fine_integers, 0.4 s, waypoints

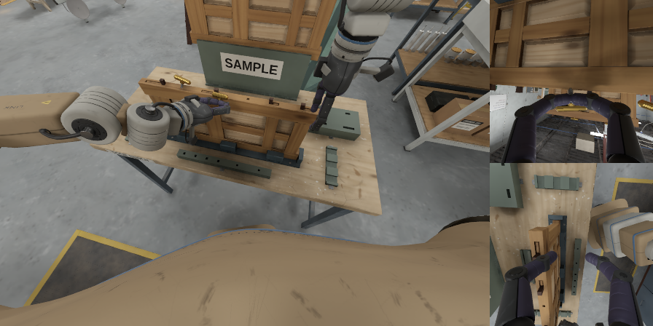R 377 -220 311, 0 1 -100, -93 36 0, 45, tips 0 -31 146, 0 30 146. L 499 11 276, 72 -55 -43, 57 82 -10, 0, tips 0 7 130, 0 -8 131. Base. Camera 107 -9 611, 47 -7 -88, -13 -99 0
37736,-21971,31123,-17679,25897,35,4469,0,-3095,14560,0,3034,14623,49881,1072,27642,5503,19732,-4807,0,0,731,12995,0,-779,13091,0,0,0

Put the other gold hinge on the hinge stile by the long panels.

37733,-22028,31100,-17684,25908,43,4494,0,-3147,14558,0,3103,14615,51316,-6641,30750,5085,15609,-5073,51,0,-783,11834,0,1662,11113,0,3,1
